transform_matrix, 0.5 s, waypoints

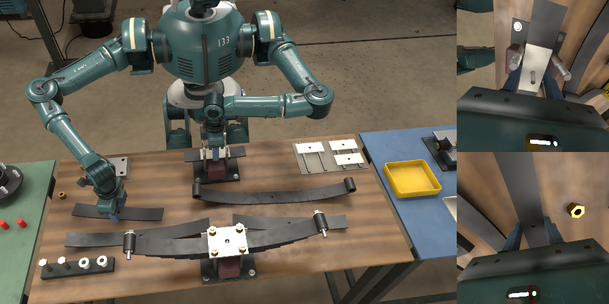R 465 -323 12, 0 0 -100, -98 19 0, 45. L 320 8 99, 0 -1 -100, 100 0 0, 44. Base. Camera 1069 -47 1004, -63 9 -77, 12 99 1
right matrix: -0.186 -0.983 0.001 0.465 -0.983 0.186 0.002 -0.323 -0.002 -0.001 -1.000 0.012; gripper: 0.045
left matrix: -0.003 1.000 0.003 0.320 1.000 0.003 -0.007 0.008 -0.007 0.003 -1.000 0.099; gripper: 0.044
base: 0.000 0.000 0.000

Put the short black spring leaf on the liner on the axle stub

right matrix: -0.184 -0.983 -0.002 0.459 -0.983 0.184 0.008 -0.309 -0.007 0.004 -1.000 0.085; gripper: 0.035
left matrix: 0.001 1.000 0.002 0.320 1.000 -0.001 -0.010 0.010 -0.010 0.002 -1.000 0.125; gripper: 0.057
base: -0.001 0.000 0.000
